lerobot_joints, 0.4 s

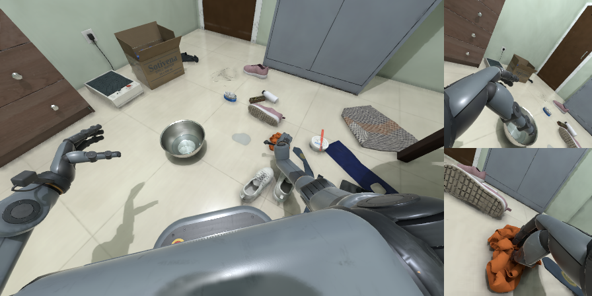R joints 16 24 -12 33 -67 -26 130, 601 -497 25, 36 -18 -91, 57 -74 37, 13, tips 17 29 123, 24 58 125, 6 59 125, -14 59 121. L joints -40 46 21 130 -92 19 -144, 448 274 439, 55 -76 -35, -83 -55 -9, 96, tips 17 13 122, 29 -106 123, 6 -107 125, -18 -107 121. Torso joints 57. Camera 119 -14 799, 55 -11 -83, -20 -98 0
{"right_j1.pos": 16.0, "right_j2.pos": 23.5, "right_j3.pos": -11.9, "right_j4.pos": 33.3, "right_j5.pos": -66.6, "right_j6.pos": -25.6, "right_j7.pos": 130.2, "right_grip.pos": 14, "right_thumb_x.pos": 17.2, "right_thumb_y.pos": 29.0, "right_thumb_z.pos": 123.5, "right_index_x.pos": 24.5, "right_index_y.pos": 57.8, "right_index_z.pos": 125.0, "right_middle_x.pos": 5.6, "right_middle_y.pos": 59.3, "right_middle_z.pos": 124.8, "right_ring_x.pos": -13.7, "right_ring_y.pos": 59.2, "right_ring_z.pos": 121.2, "left_j1.pos": -40.2, "left_j2.pos": 45.8, "left_j3.pos": 20.7, "left_j4.pos": 129.9, "left_j5.pos": -91.6, "left_j6.pos": 19.3, "left_j7.pos": -144.4, "left_grip.pos": 100, "left_thumb_x.pos": 16.9, "left_thumb_y.pos": 12.6, "left_thumb_z.pos": 122.0, "left_index_x.pos": 29.1, "left_index_y.pos": -106.0, "left_index_z.pos": 123.5, "left_middle_x.pos": 5.6, "left_middle_y.pos": -106.9, "left_middle_z.pos": 124.6, "left_ring_x.pos": -18.0, "left_ring_y.pos": -107.0, "left_ring_z.pos": 121.0, "t1.pos": 56.9}

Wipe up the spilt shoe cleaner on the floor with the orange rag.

{"right_j1.pos": 16.3, "right_j2.pos": 23.6, "right_j3.pos": -12.6, "right_j4.pos": 32.1, "right_j5.pos": -67.7, "right_j6.pos": -25.6, "right_j7.pos": 132.1, "right_grip.pos": 0, "right_thumb_x.pos": 17.1, "right_thumb_y.pos": 36.8, "right_thumb_z.pos": 123.3, "right_index_x.pos": 23.1, "right_index_y.pos": 48.1, "right_index_z.pos": 123.8, "right_middle_x.pos": 5.6, "right_middle_y.pos": 50.4, "right_middle_z.pos": 124.4, "right_ring_x.pos": -12.4, "right_ring_y.pos": 50.0, "right_ring_z.pos": 121.3, "left_j1.pos": -40.1, "left_j2.pos": 45.9, "left_j3.pos": 20.8, "left_j4.pos": 129.9, "left_j5.pos": -91.7, "left_j6.pos": 19.3, "left_j7.pos": -144.1, "left_grip.pos": 100, "left_thumb_x.pos": 16.8, "left_thumb_y.pos": 12.6, "left_thumb_z.pos": 122.0, "left_index_x.pos": 29.1, "left_index_y.pos": -105.9, "left_index_z.pos": 123.5, "left_middle_x.pos": 5.6, "left_middle_y.pos": -106.9, "left_middle_z.pos": 124.6, "left_ring_x.pos": -18.0, "left_ring_y.pos": -107.0, "left_ring_z.pos": 121.0, "t1.pos": 56.7}
